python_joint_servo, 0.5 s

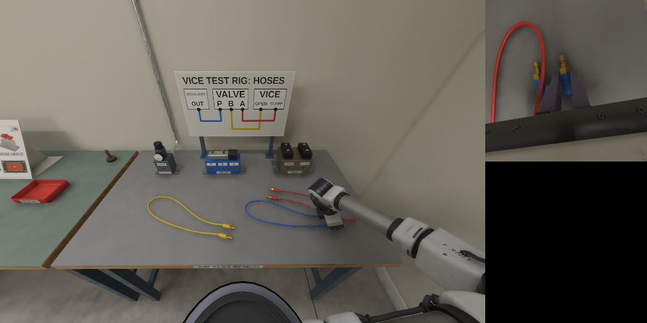R joints 90 99 -110 114 -116 84 -55, 585 -371 16, -5 -50 -86, -100 10 0, 14. Torso joints 640. Base. Head 0 40. Camera 255 0 621, 76 0 -64, 0 -100 0
arm.servo_j([1.562, 1.729, -1.926, 1.995, -2.029, 1.470, -0.955])
arm.gripper.move(0.014)
torso.move(0.640)
base.move(0.000, 0.000, 0.000)
head.move(-0.001, 0.700)

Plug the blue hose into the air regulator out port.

arm.gripper.move(0.000)
